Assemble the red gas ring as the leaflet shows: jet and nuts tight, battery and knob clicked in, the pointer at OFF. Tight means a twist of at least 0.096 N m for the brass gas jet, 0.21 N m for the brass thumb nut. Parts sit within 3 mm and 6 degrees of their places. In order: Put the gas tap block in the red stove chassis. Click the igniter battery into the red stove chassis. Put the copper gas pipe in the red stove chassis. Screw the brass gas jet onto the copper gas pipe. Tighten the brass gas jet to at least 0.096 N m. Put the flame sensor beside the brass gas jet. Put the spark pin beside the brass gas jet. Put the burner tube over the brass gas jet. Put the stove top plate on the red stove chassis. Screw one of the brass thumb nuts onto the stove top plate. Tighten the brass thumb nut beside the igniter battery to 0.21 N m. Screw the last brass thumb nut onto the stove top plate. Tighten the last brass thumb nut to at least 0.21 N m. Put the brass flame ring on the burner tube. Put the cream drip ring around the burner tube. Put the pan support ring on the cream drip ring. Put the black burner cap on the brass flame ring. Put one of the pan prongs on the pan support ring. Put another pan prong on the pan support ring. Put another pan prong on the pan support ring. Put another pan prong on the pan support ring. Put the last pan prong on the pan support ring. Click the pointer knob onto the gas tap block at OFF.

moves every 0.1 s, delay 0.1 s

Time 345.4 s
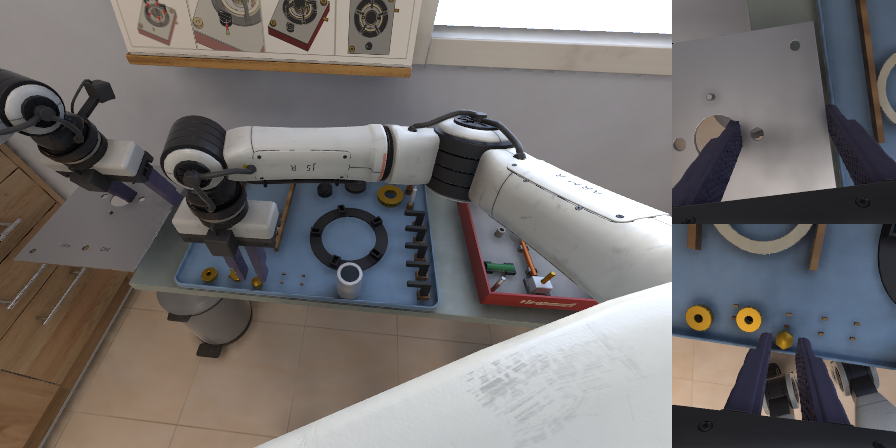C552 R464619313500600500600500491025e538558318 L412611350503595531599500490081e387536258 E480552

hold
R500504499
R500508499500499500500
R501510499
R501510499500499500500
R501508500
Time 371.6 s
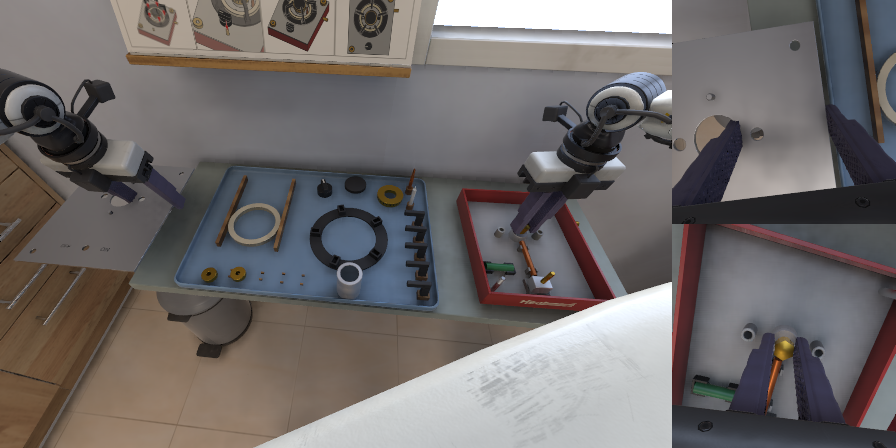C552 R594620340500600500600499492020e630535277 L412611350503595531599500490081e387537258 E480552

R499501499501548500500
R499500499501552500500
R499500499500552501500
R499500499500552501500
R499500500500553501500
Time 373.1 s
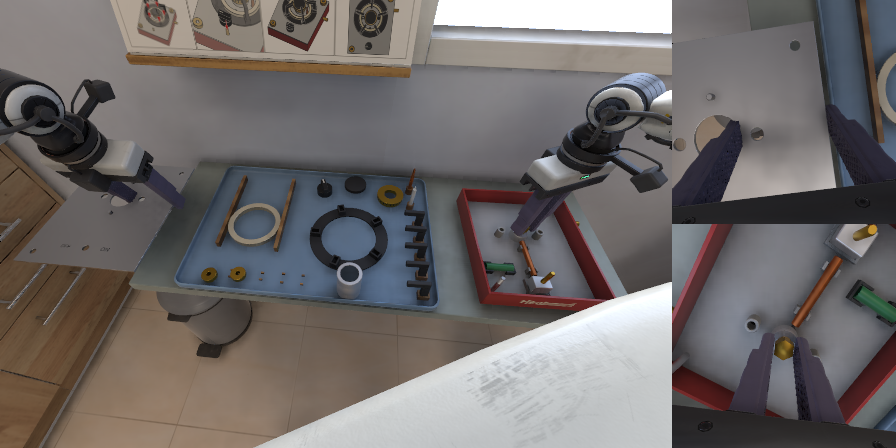C552 R594620340500600500402500479020e630535276 L412611350503595531599500490081e387537258 E480552

R499500500500552500500
R499500500500552500500
R500500500500552500500
R500500500500552500500
R500500500500553500500
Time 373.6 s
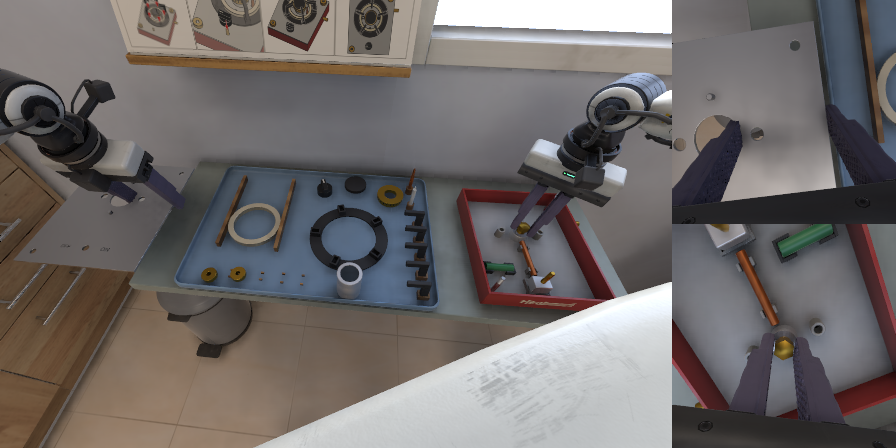C552 R594621340500600500435500576020e630535276 L412611350503595531599500490081e387537258 E480552

R500500500500553500500
R500500500500552500500
R500500500500550500500
R500499500500543500500
R500499500500534500500
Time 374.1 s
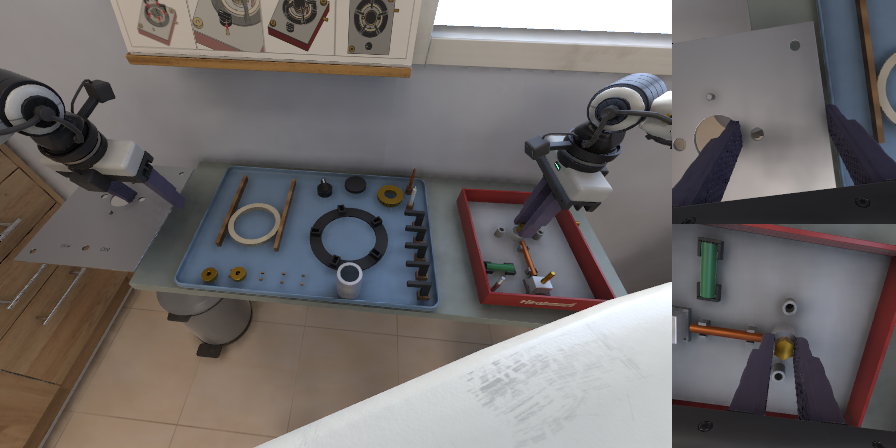C552 R594621340500600500523500597020e630534276 L412611350503595531599500490081e387537258 E480552

R500499500500519500500
R500499500500506500500
hold
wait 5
R499499500500500500507
hold
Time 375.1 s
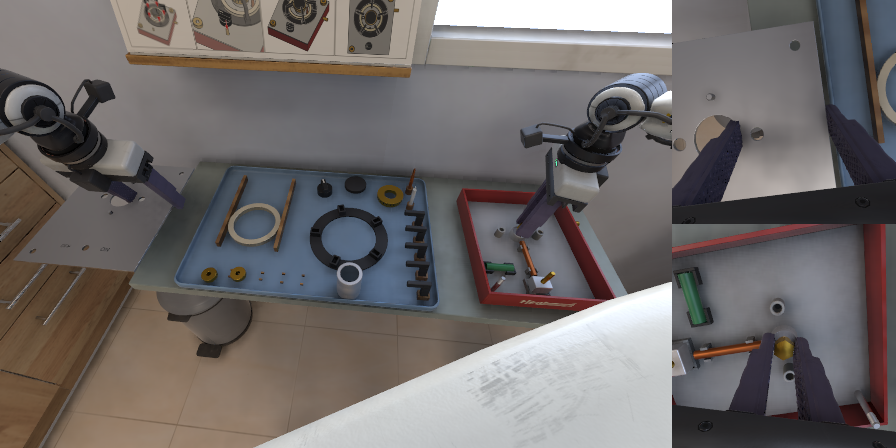C552 R594621340500600500539500592020e630535276 L412611350503595531599500490081e387537258 E480552

hold
hold
R500499500
hold
hold
hold
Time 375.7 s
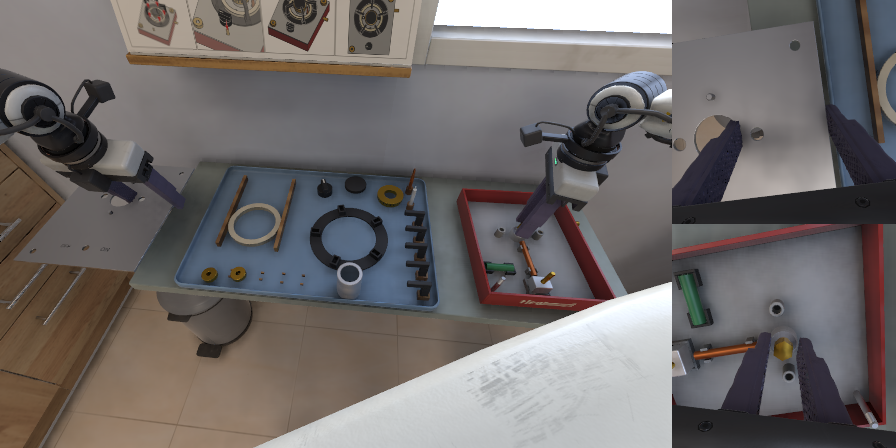C552 R594620340500600500539500592027e630535276 L412611350503595531599500490081e387537258 E480552

hold
hold
R501501499
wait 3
R500500500
R500501500500498500500
R500501500500487500500
R500500499500474500500
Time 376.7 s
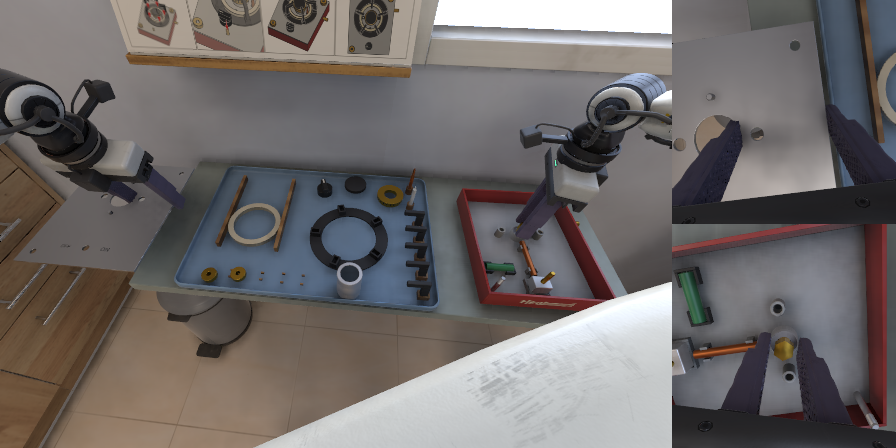C552 R594621340500600500536500593027e630535276 L412611350503595531599500490081e387537258 E480552

R500500500501461500500
R500500500501452500500
R500500500500448500500
R500500500500448500500
R501500499500448500500
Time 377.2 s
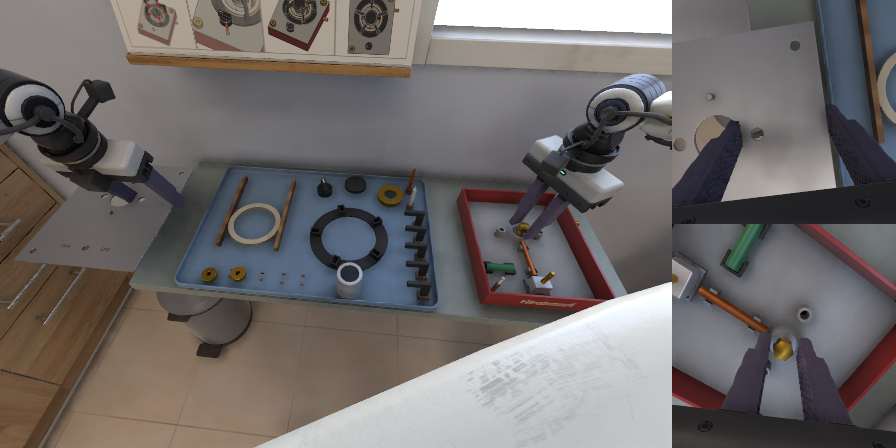C552 R594621340500600500447500585027e630534276 L412611350503595531599500490081e387537258 E480552

R501500499500448500500
R500500500500448500500
R500500500500448500500
R500500500500448500500
R500499500500447500500
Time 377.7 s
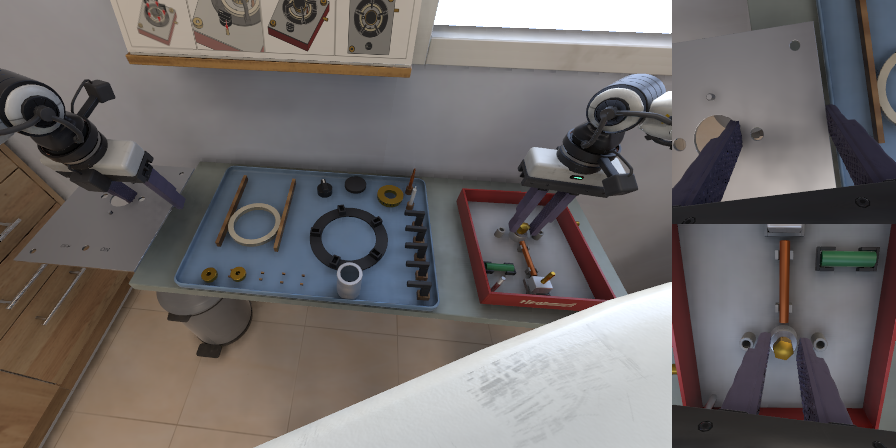C552 R594621340500600500401500513027e630534276 L412611350503595531599500490081e387537258 E480552

R500500500500447500500
R500500500500448500500
R500500500500448500500
R500500500500448500500
R500500500500448500500
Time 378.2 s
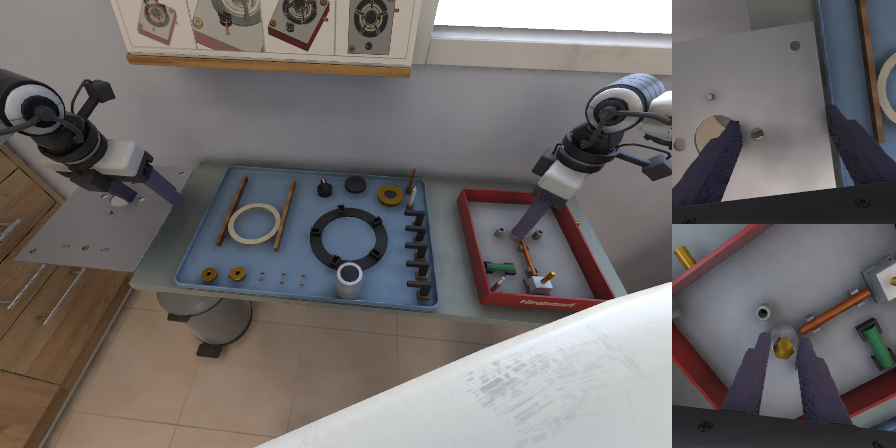C552 R594621340500600500435500424027e630535277 L412611350503595531599500490081e387537258 E480552

R500500500500448500500
R500500500500448500500
R500500499500448500500
R501500499500448500500
R501500500499448500500
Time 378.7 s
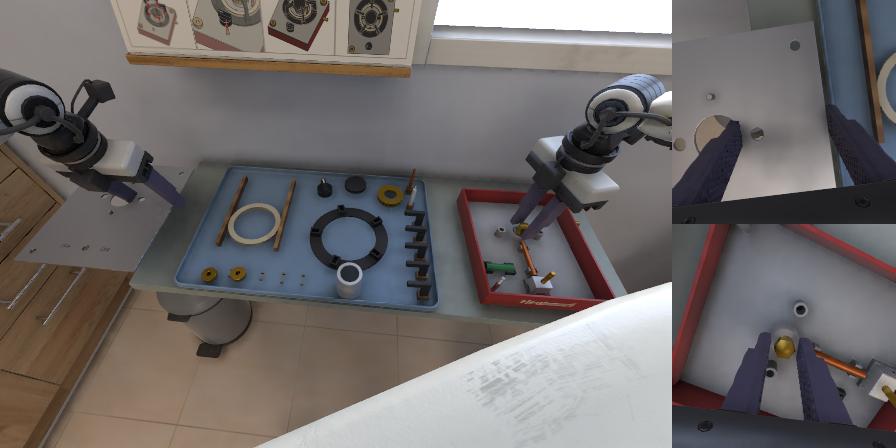C552 R594621339500600500528500404027e630534276 L412611350503595531599500490081e387537258 E480552

R501499500499448500500
R500500500500447500500
R500500499500447500500
R500500499500449500500
R500500500500457500500
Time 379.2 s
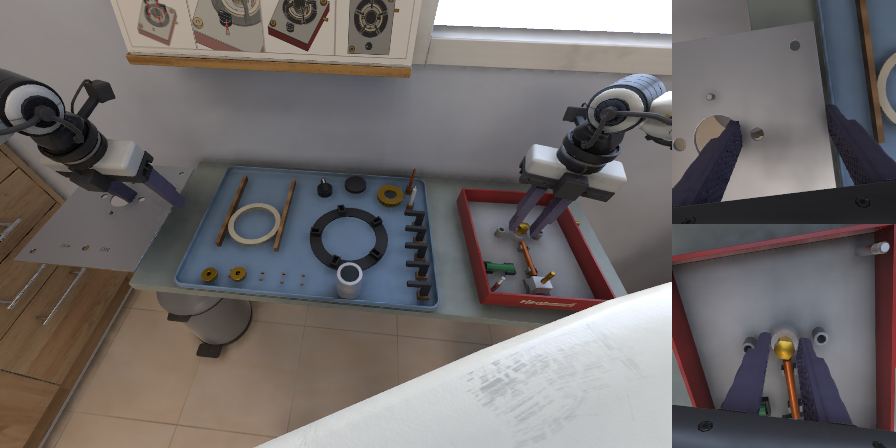C552 R594621339500600500598500480027e630534276 L412611350503595531599500490081e387537258 E480552

R500500500500467500500
R500500500500481500500
hold
hold
R500500500500501500497
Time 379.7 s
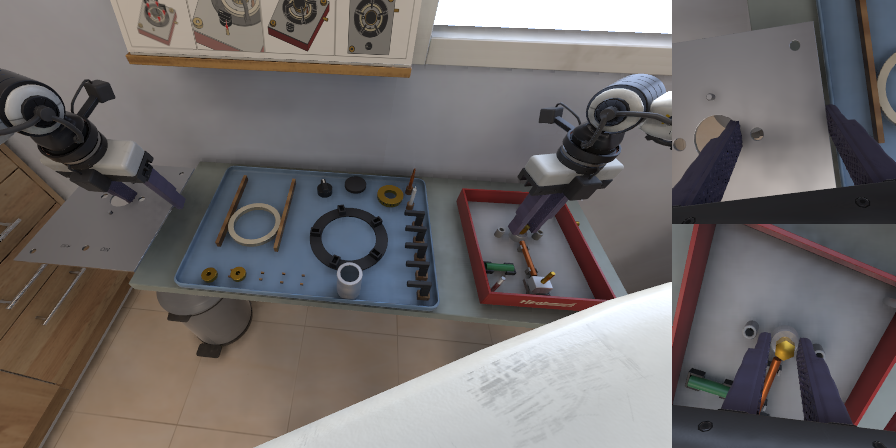C552 R594621339500600500599500512027e630534276 L412611350503595531599500490081e387537258 E480552

hold
hold
hold
R500499500500500500497
hold
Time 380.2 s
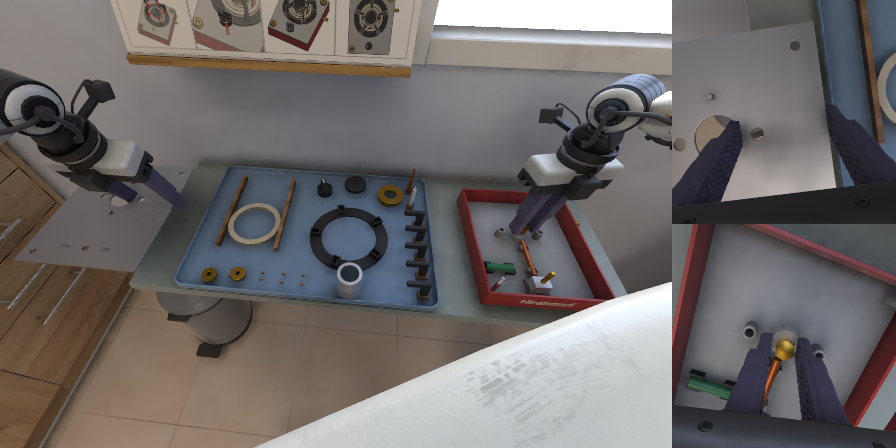C552 R594621340500600500599500512021e630534276 L412611350503595531599500490081e387537258 E480552

R500500499500500500497
hold
hold
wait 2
R500501500500502500500
R500501500500513500500
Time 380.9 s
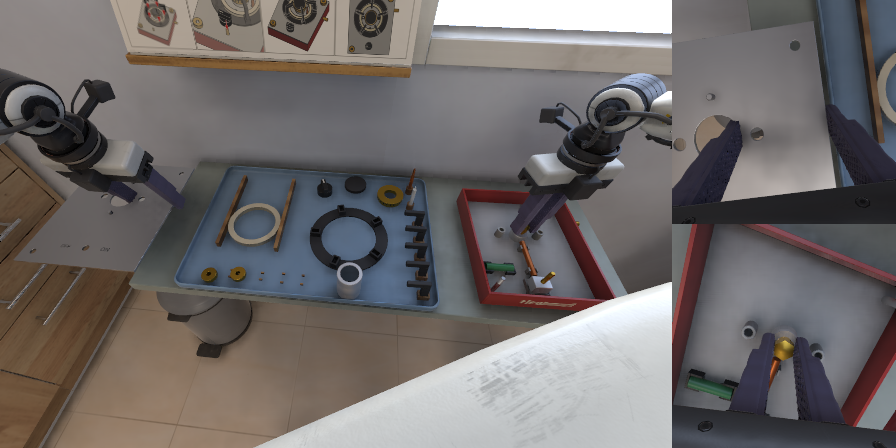C552 R594621340500600500599500511020e630534276 L412611350503595531599500490081e387537258 E480552

R500501500500526500500
R500501500500539500500
R499501500500548500500
R499501500500552500500
R499501499500552501500
